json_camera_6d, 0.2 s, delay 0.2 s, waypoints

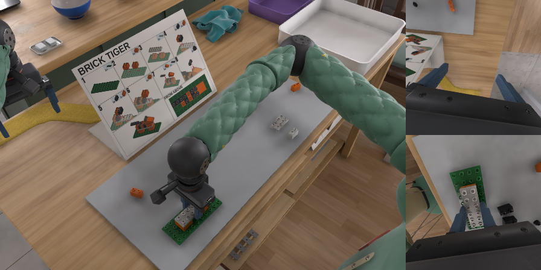R -26 187 890, 2 67 74, -74 -49 46, 31. L -392 -37 805, 2 67 74, -76 49 -42, 110. Camera 829, -2 -67 -74
{"right": {"position": [-0.026, 0.187, 0.890], "rotation": [-0.673, 0.555, -0.490, -0.740, -0.488, 0.463], "gripper": 0.031}, "left": {"position": [-0.392, -0.037, 0.805], "rotation": [0.644, 0.556, -0.525, -0.765, 0.485, -0.424], "gripper": 0.110}}

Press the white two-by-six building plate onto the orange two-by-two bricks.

{"right": {"position": [-0.026, 0.190, 0.892], "rotation": [-0.673, 0.553, -0.492, -0.740, -0.489, 0.462], "gripper": 0.018}, "left": {"position": [-0.392, -0.037, 0.804], "rotation": [0.644, 0.557, -0.524, -0.765, 0.485, -0.425], "gripper": 0.110}}
